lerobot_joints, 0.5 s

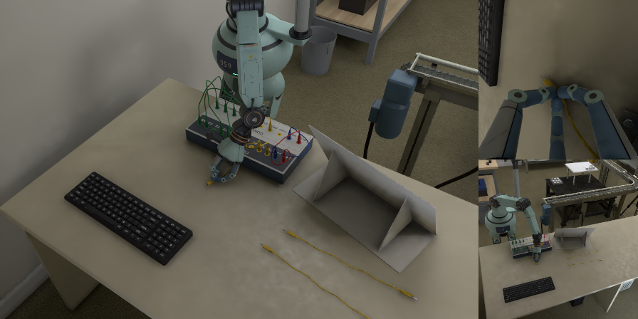R joints -35 63 95 -101 31 -32, 533 242 12, 56 -19 -81, -77 26 -59, 3, tips 0 -12 143, 8 3 143, -8 2 142. Torso joints 313. Base. Camera 1338 881 1147, -58 -39 -71, -56 83 0
{"j1.pos": -34.6, "j2.pos": 63.1, "j3.pos": 95.4, "j4.pos": -100.6, "j5.pos": 31.4, "j6.pos": -31.7, "grip.pos": 2, "thumb_x.pos": 0.0, "thumb_y.pos": -12.2, "thumb_z.pos": 142.8, "index_x.pos": 8.2, "index_y.pos": 2.7, "index_z.pos": 142.6, "middle_x.pos": -7.8, "middle_y.pos": 1.6, "middle_z.pos": 142.4, "t1.pos": 312.6, "forward.pos": 0.0, "left.pos": 0.0, "turn_left.pos": 0.0}

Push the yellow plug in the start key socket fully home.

{"j1.pos": -34.0, "j2.pos": 63.6, "j3.pos": 94.3, "j4.pos": -98.4, "j5.pos": 30.0, "j6.pos": -34.2, "grip.pos": 3, "thumb_x.pos": 0.0, "thumb_y.pos": -10.8, "thumb_z.pos": 144.2, "index_x.pos": -8.2, "index_y.pos": -5.0, "index_z.pos": 129.8, "middle_x.pos": 8.7, "middle_y.pos": -5.0, "middle_z.pos": 129.6, "t1.pos": 311.9, "forward.pos": 0.0, "left.pos": 0.0, "turn_left.pos": 0.0}
